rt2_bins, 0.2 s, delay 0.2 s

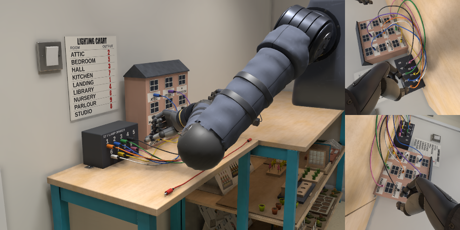R 559 -246 908, 84 -40 -37, 47 87 15, 5, tips 15 32 124, 16 62 125, 7 43 75, -10 40 66, -21 39 59. L 531 192 887, 73 52 -44, -57 82 2, 6, tips 15 -32 124, 16 -62 125, 7 -44 74, -10 -40 66, -21 -39 59. Base. Camera -183 1057 1199, 57 -79 -21, -81 -58 -1

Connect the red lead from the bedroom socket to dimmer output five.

0 114 125 122 127 131 104 240 128 128 128 128 128 128 128 128 128 128 128 128 128 128 128 113 140 123 129 128 153 238 128 128 128 128 128 128 128 128 128 128 128 128 128 128 128 128 128 128
